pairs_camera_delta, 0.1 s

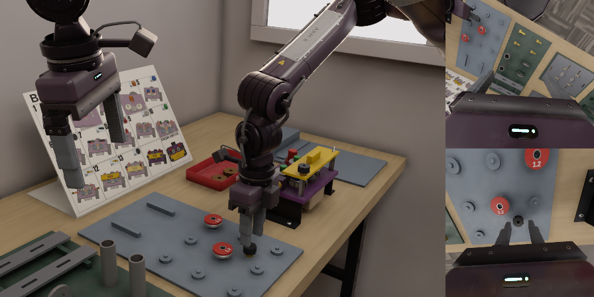R 57 169 901, -3 93 38, 56 -29 77, 36. L -163 8 596, 8 88 46, -23 47 -86, 110. Base. Camera 541, 3 -93 -38

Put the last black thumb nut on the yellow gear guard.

R: position x=-1 y=+3 z=+1 | L: position x=+0 y=+0 z=+0
